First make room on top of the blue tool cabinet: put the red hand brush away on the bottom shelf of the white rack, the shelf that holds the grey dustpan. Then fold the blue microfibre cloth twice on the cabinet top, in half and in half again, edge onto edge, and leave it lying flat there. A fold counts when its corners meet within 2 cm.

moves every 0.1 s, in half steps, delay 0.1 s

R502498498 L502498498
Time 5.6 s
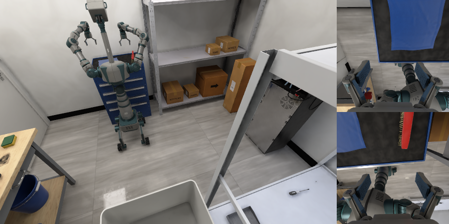C542 R359647734500600500597500525096e428617698 L259640727500600500597500525096e247612652

B498505500
B493517500
B486531500
L482498486 B482541500
R476490485 B481545500
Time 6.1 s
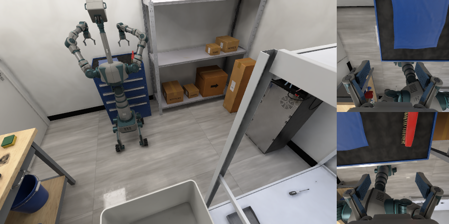C542 R352647726499600500597501525096e416616690 L251640720499600499597501525096e237613643

B482541500
B487528500
B494511500
hold
hold
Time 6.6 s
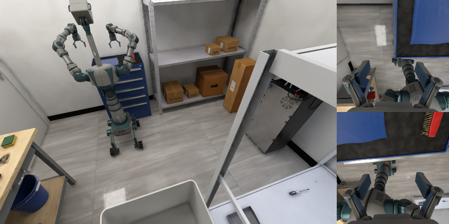C542 R334646715501600501597499526096e406617681 L233641709502600500597498525096e226612635

hold
hold
hold
hold
hold
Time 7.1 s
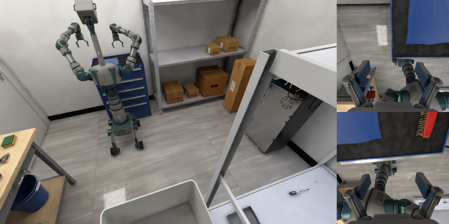C542 R339647717500600500597500525096e407617681 L239640711500600500597500525096e227612635

hold
hold
R511504507 L506496497 B500500500
R516510516504500502497
R522520530506502501500
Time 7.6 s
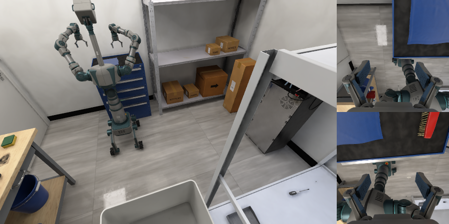C542 R339648718500600501597500525096e407617681 L238640710500600500597500525096e226612635

R529530543508504501495
R539538556510504503500
R544544565513502505496e532528512
R548548567514504502500
R548546567514504502497
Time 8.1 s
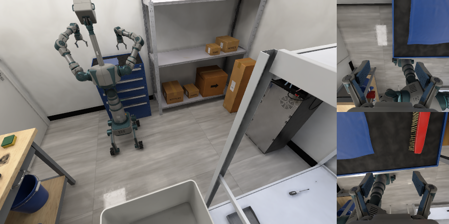C542 R350660735498599511598500522085e416624685 L238640711500600500597500525096e226612635

R546546569514504502500
R544548569514504502497e527550525
R546548569514504502500
R544546567514504502497
R539538558512504503500
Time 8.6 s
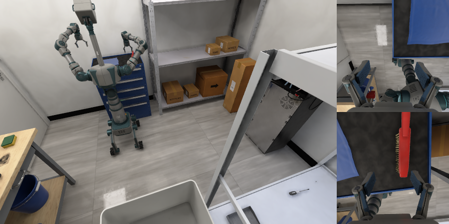C542 R362674755496597523598500519076e424636689 L238640711500600500597500525096e226613635

R532530547510502503500
R524520533508502501500
R514512520506502501500
R505504507
R500498500
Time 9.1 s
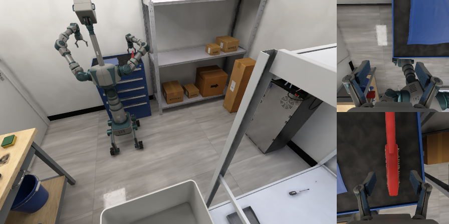C542 R368680763494596528599501517076e426641690 L238640711500600500597500525096e226612635

hold
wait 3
R497494494
R497492494
hold
hold
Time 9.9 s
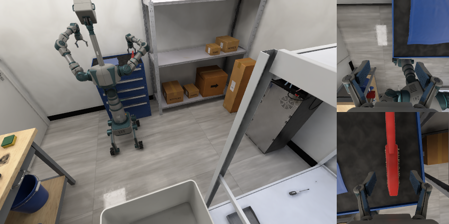C542 R368679763494596529599501517076e426641690 L238640711500600500597500525096e226612635

hold
R498506496
R498518496
R498532500502500498500
R496540504e497508508
R496542504
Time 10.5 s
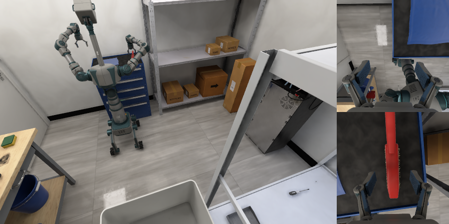C542 R367685764495595529599500517076e427642691 L238640711500600500597500525096e226612635

R496536504
R498526504
R498514504
R498504500
hold
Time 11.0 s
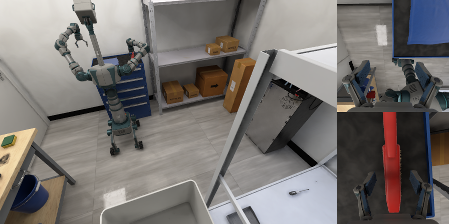C542 R367693765495596529599500517076e427645692 L238640711500600500597500525096e226612635

hold
R500496498500500500460
R500496498500500500460
R498496496500500500460
R498496496500500500460
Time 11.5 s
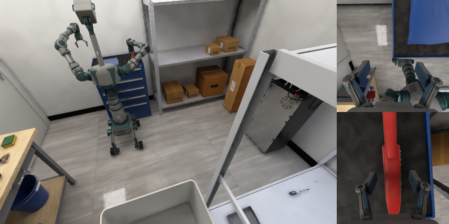C542 R367693766495596529599500517057e427645693 L238640711500600500597500525096e226612635

R500496498500500500460
R500496498500500500490
R500496496500500500490
R498496496500500500490
hold
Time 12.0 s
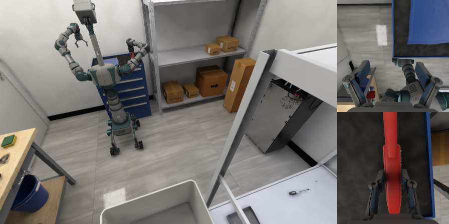C542 R367693765495596529599500517035e427645693 L238640711500600500597500525096e226612635

hold
hold
R500496498
hold
hold
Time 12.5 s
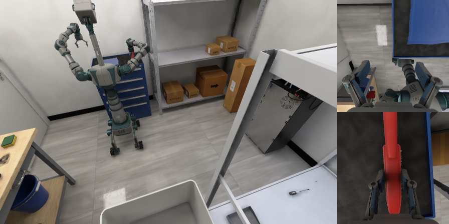C542 R367693766495596529599500517035e427645693 L238640711500600500597500525096e226612635

R500486496
R500474496
R498454496
R495438493
R489432479e485470492
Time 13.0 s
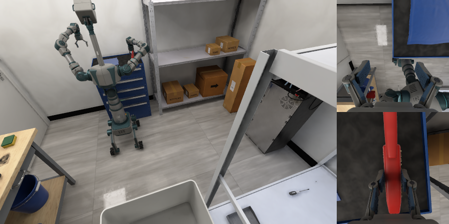C542 R367685765495596529599500517035e426642692 L238640711500600500597500525096e226612635

R484436466
R476448448
R468460435
R463472424
R460480420500500500500
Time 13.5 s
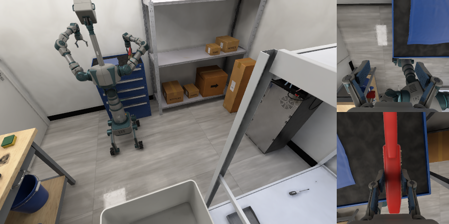C542 R360673751495595530599500517035e426636687 L238640711500600500597500525096e226612635

R465484426
R470486437e495482489
R478490454e493488495
R486492469e495500505
R494494485
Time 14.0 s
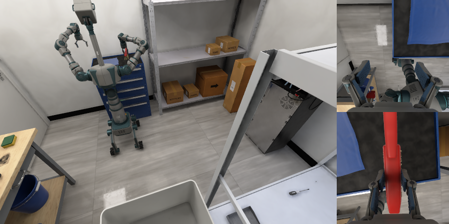C542 R353671736495595529599500517035e426633684 L238640711500600500597500525096e226612635

hold
hold
hold
B497500498
B489499494
B478497488
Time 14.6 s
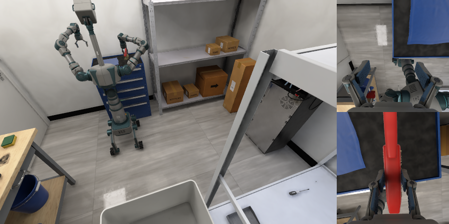C542 R354671735495596529599500516035e428633682 L238641711500600499597500525096e227612634

B468495481
B458494475
B448494470
B442494466
B438493463
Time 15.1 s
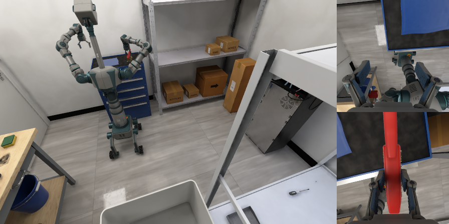C542 R370671715498596529600500509035e440633657 L253640699500600499599500517096e236612624

R498494496 B435493462
B435493462
B438494463
B442494466
B448494469
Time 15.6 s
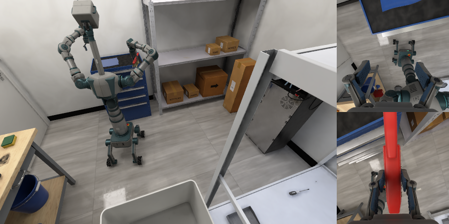C542 R400671670502595530600500493035e459633598 L282640672499600500600501502096e253612600

B457495474
B467496480
B478497487
B489498494
B498497496
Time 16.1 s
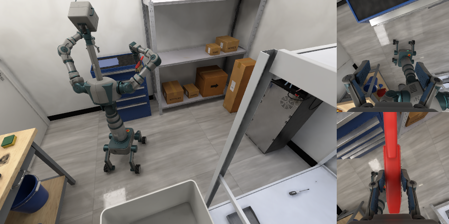C542 R410670647504595530599500486035e464633576 L293640658500600500600500494096e259613590

B502492493
B504484486
B505476479
B505468473
B506461467
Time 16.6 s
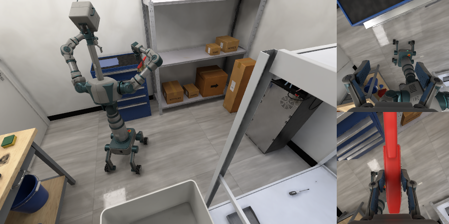C542 R423670644507596529598499480035e478633567 L306641662501600500599499489096e274612596

B507454460
B507449455
B508445451
B508441446
B508437443
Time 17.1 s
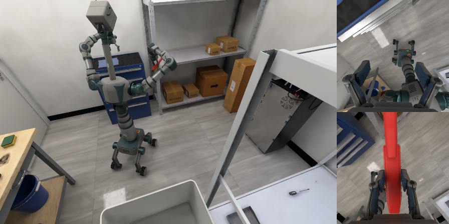C542 R470671630511596527593500464035e511633544 L358640667500600500596500472096e316612608

B508434441
B509431439
B509430438
B509430438
B509431438
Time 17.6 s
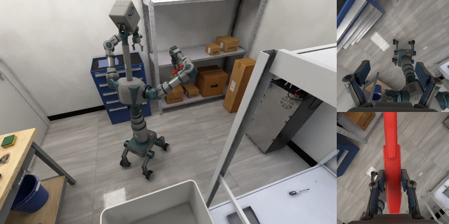C542 R522671602516596525584500446035e541633514 L420640662500600500588500453096e361612613

B508432439
B508435442
B508438445
B508442448
B507447453
